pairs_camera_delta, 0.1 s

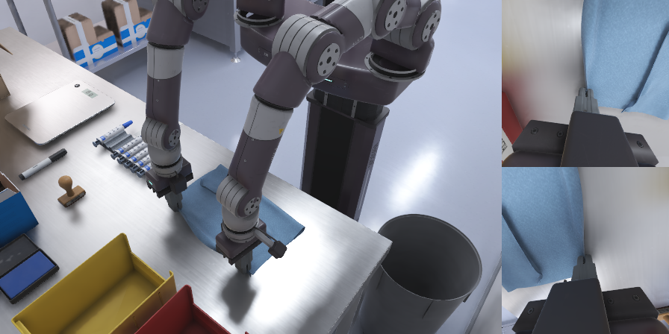R -185 90 1034, 0 72 69, -75 46 -48, 2. L -17 209 910, 2 71 70, 75 -47 47, 2. Camera 800, -1 -71 -70

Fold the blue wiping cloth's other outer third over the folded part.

R: position x=+1 y=-1 z=+1 rotation rx=+0.0 ry=+0.2 rz=+0.0 grip=-2 | L: position x=+2 y=-1 z=+1 rotation rx=+0.2 ry=+0.2 rz=-0.1 grip=-1
